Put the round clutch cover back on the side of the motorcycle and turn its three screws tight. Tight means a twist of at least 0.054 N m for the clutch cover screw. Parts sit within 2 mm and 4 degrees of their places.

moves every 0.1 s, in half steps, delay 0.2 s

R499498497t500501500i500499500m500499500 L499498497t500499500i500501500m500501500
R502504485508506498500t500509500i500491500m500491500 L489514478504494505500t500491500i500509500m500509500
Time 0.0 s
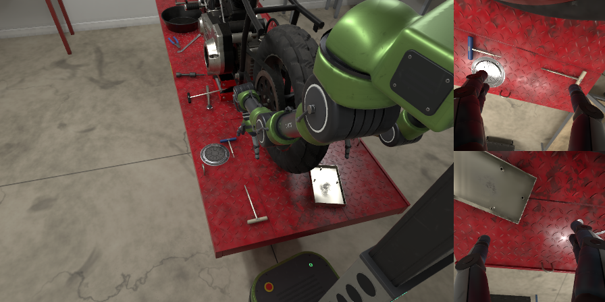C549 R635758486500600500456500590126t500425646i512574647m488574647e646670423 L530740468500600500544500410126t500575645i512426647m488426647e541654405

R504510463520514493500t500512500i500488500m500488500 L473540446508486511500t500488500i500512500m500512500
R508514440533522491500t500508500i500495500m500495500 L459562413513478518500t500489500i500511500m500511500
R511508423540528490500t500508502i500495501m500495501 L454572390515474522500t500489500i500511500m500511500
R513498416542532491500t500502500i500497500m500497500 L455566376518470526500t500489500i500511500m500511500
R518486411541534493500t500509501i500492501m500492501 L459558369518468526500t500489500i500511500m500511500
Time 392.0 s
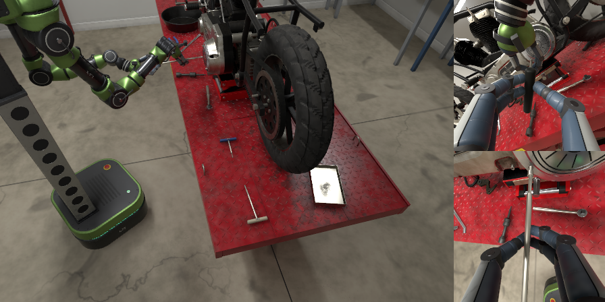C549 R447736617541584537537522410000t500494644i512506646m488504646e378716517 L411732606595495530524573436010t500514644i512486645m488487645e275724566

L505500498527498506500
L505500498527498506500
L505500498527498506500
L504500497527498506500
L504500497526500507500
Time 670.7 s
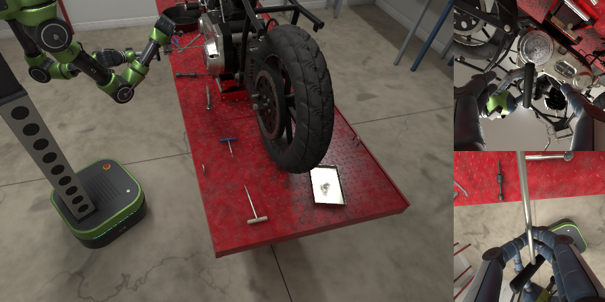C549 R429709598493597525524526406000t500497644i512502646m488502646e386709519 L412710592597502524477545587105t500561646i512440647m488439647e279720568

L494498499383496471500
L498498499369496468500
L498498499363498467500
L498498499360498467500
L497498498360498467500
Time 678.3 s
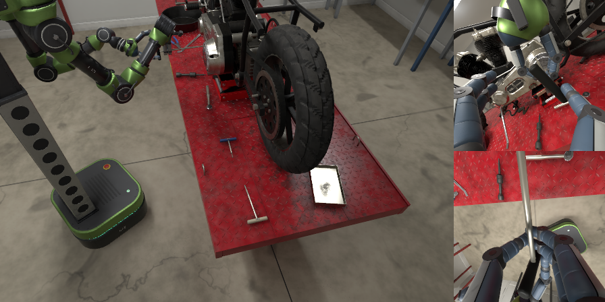C549 R429709598493597525524526406000t500497644i512502646m488502646e385709519 L414703601597500525517571432105t500562645i512440647m488439647e281720570

L486424538
L493414508
L503420470
L513436441
L517466420
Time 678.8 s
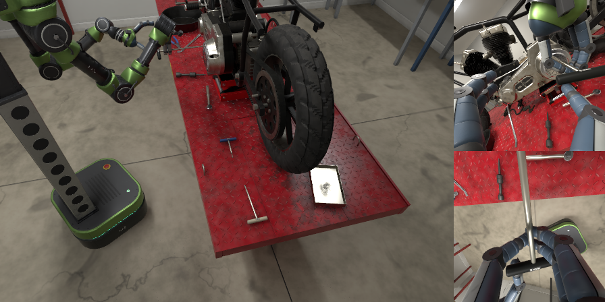C549 R429709598493597525524526406000t500497644i512502646m488502646e386709519 L410694613597500525517571432106t500562645i512440647m488439647e285720573

L520494415
L517530425
L513558443
L505578475
L497586505
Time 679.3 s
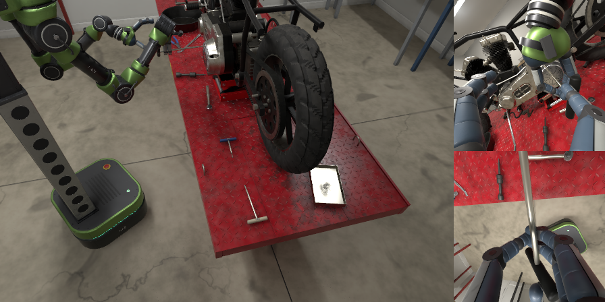C549 R429709598493597525524526406000t500497644i512502646m488502646e385709519 L414689599597501525517571432105t500561645i512440647m488439647e286720571

L488572537
L482554561
L479520578
L479488582
L482452568t500500501
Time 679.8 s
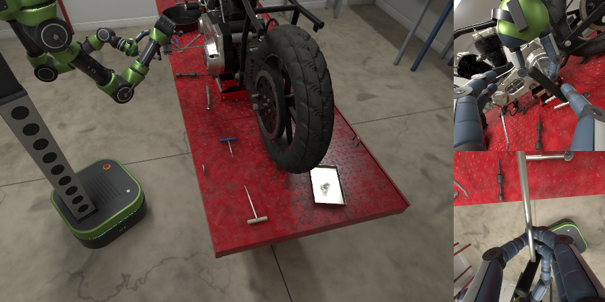C549 R429709598493597525524526406000t500497644i512502646m488502646e385709519 L414703602597500525517571432105t500562645i512440647m488439647e281720570

L488428546
L495416513
L502416480
L510434449
L517456425
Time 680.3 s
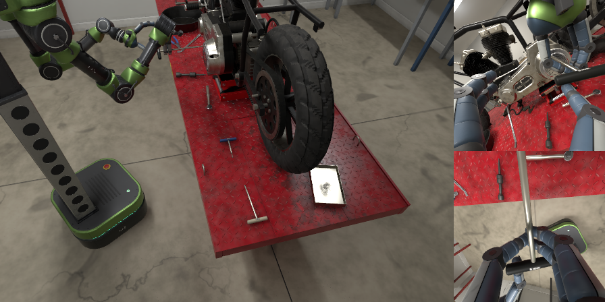C549 R429709598493597525524526406000t500497644i512502646m488502646e386709519 L411694612597500525517571432106t500562646i512440647m488439647e287719573

L519494417
L516526417t500500499
L510558437
L504578463
L496586500
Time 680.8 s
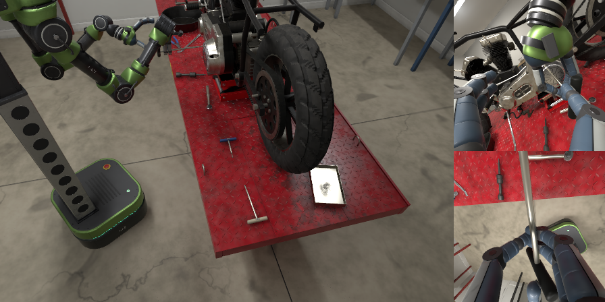C549 R429709598493597525524526406000t500497644i512502646m488502646e385709519 L414688601597501525517571432105t500561646i512440647m488439647e288719572

L487580532
L482556561
L479528578
L480490581
L481458572
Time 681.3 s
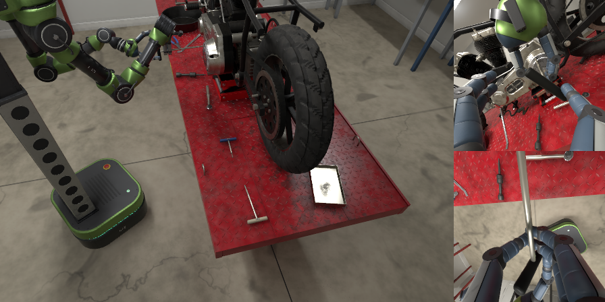C549 R429709598493597525524526406000t500497644i512502646m488502646e385709519 L414703600597500525517571432105t500562645i512440647m488439647e281720570

L487430548
L493414521
L502414485
L507424463
L505454471
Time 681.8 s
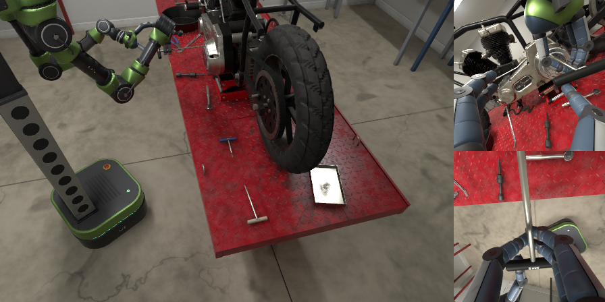C549 R429709598493597525524526406000t500497644i512502646m488502646e386709519 L411696612597501525517571432106t500562645i512440647m488439647e285720573

L498482492
L484498505
L470502504
L461500496
L457500490
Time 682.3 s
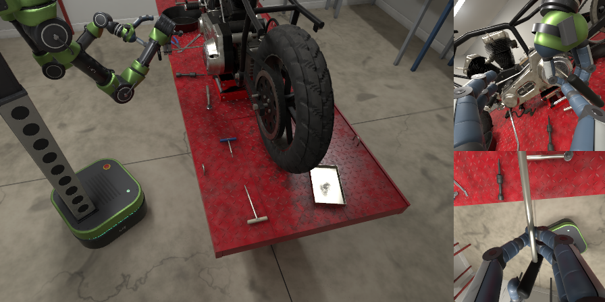C549 R429709598493597525524526406000t500497644i512502646m488502646e386709519 L412688609597501525517571432106t500562645i512440647m488439647e288719574

L466498490
L478500494
hold
hold
hold
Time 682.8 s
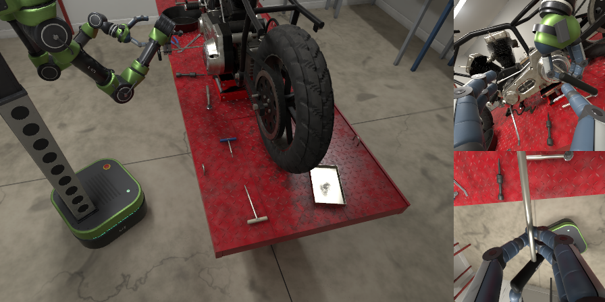C549 R429709598493597525524526406000t500497644i512502646m488502646e386709519 L405688608597500525517571432106t500562645i512440647m488439647e283720571

hold
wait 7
L503518479t500490501i500507500m500507500
L509538459t500487501i500511500m500511500
L514558442t500488500i500511500m500511500
L518566435t500489500i500511500m500511500
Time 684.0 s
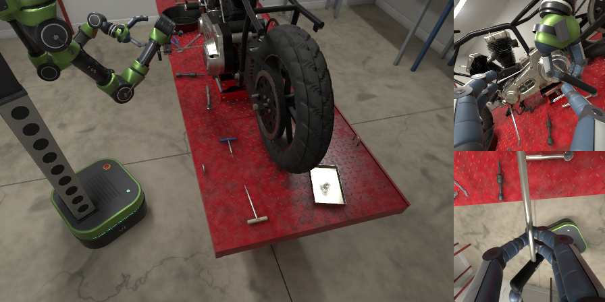C549 R429709598493597525524526406000t500497644i512502646m488502646e385709519 L405688608597500525517571432102t500560645i512441647m488441647e283720571

L518570430t500489500i500511500m500511500
L518570435492500498500t500489500i500511500m500511500
L512552450457500490500t500489500i500512500m500511500
L507530472416500478500t500488500i500512500m500512500
L501512489381500470500t500488500i500512500m500512500
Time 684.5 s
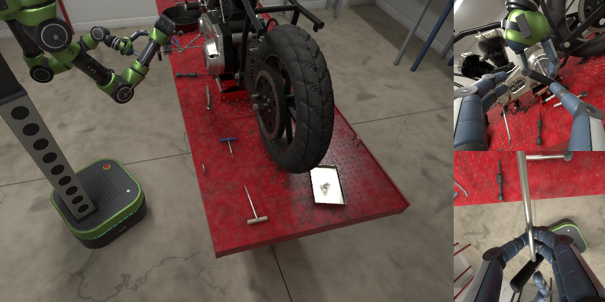C549 R429709598493597525524526406000t500497644i512502646m488502646e386709519 L409700597597500525518571431066t500541646i512458647m488458647e276720568

L498502499364500465500t500489500i500512500m500512500
L497498501356500463500t500492498i500507499m500506499
L498498503361500466500t500497500m500503500
L506500506396500474500t500493498i500505498m500505498
L514500508438500484500t500486495i500511497m500512497
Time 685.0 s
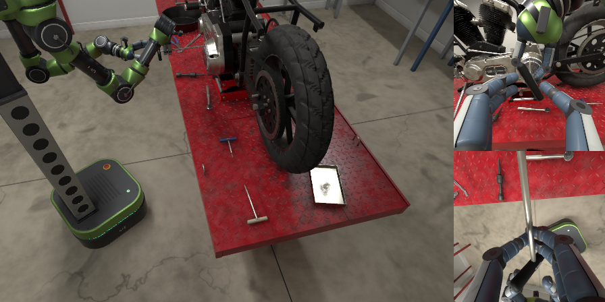C549 R429709598493597525524526406000t500497644i512502646m488502646e386709519 L410704593597501525525507403033t500525646i512475647m488474647e272720566

L521498507t500497499i500502500m500503499
L527496506t500506502i500497501m500498501
L528498507i500495502
L527496506
L519498504
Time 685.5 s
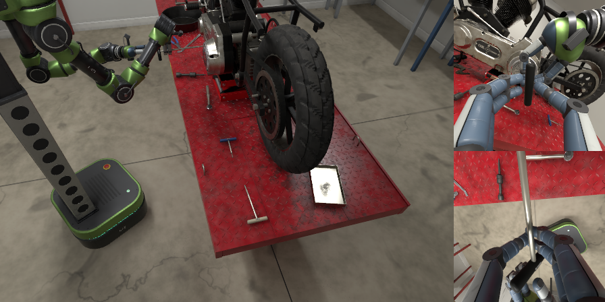C549 R429709598493597525524526406000t500497644i512502646m488502646e386709519 L414704594597501525523461411024t500520644i512479646m488479646e275720567

hold
hold
hold
hold
hold
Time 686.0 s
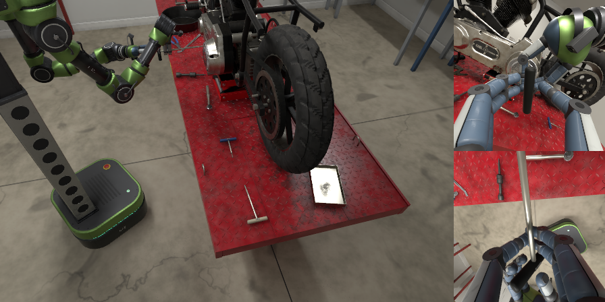C549 R429709598493597525524526406000t500497644i512502646m488502646e385709519 L417704595597500525523461411029t500523645i512478647m488478646e278720568

hold
L494498499
L492498498
hold
hold
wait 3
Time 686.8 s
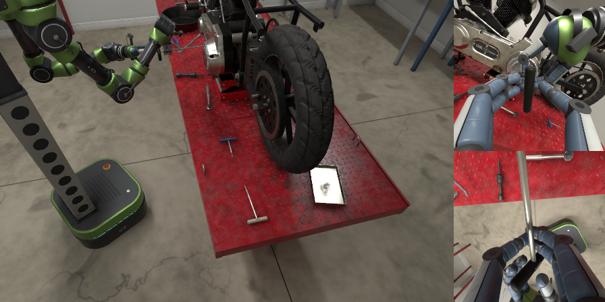C549 R429709598493597525524526406000t500497644i512502646m488502646e386709519 L416704595597500525523461411029t500523645i512478647m488478646e277720568

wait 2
Lt500495500i500505500m500507500
Lm500509500
Lt500495500i500505500m500504500
Lt500495500i500505500m500504500
Lt500495500i500505500m500503500
Lt500496499i500503499m500503499
Lt500490495i500508497m500509497
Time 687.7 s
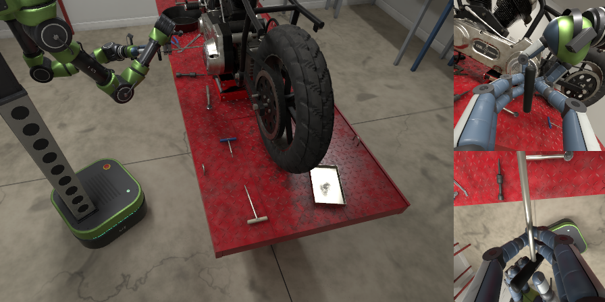C549 R429709598493597525524526406000t500497644i512502646m488502646e386709519 L416704595597500525523461411015t500517645i512484647m488485646e277720568

Lt500483492i500513495m500514495
Lt500485493
L498498499t500484493i500513495m500514495
hold
hold
Lt500485493i500512495
hold
hold
hold
hold
hold
hold
hold
hold
hold
hold
hold
hold
hold
hold
hold
hold
hold
Lt500486494
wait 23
Lm500514494
hold
hold
hold
hold
hold
hold
hold
L501496498514500503500
L502496497530500508500
L505494496543500510500
L503494495549500511500
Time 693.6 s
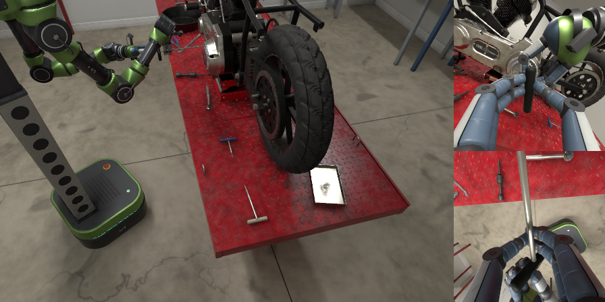C549 R429709598493597525524526406000t500497644i512502646m488502646e386709519 L416704595597500525523463410010t500514644i512486646m488487646e277720568

Rt500506497i500495498m500495497 L503496495550500512500
L500496496552500513500
L500496496552500513500
R498498499t500507497i500494497m500494497 L501498494552500513500
Ri500493497 L501498494550500512500
